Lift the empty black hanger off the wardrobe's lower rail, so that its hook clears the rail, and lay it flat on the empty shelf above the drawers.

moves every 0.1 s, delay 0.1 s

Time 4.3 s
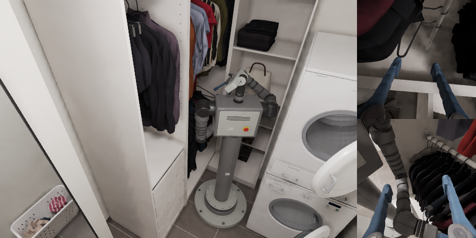C539 R589773666425550456443487581124e701786664 L595824728481504598501400505075e548843607

L498509548478503489500
L499508532483503494500
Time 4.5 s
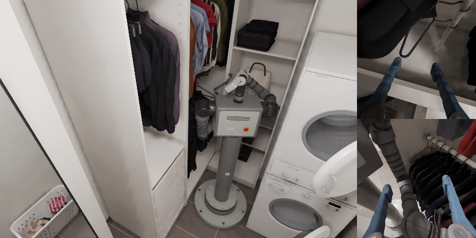C539 R589773666425550456443487581124e701786664 L595825739485520597491402519075e552842614

L500506517489502497500
hold
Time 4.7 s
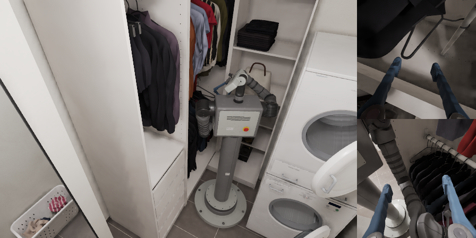C539 R589773666425550456443487581124e701785664 L595826744487529595488405528075e556840620

hold
hold
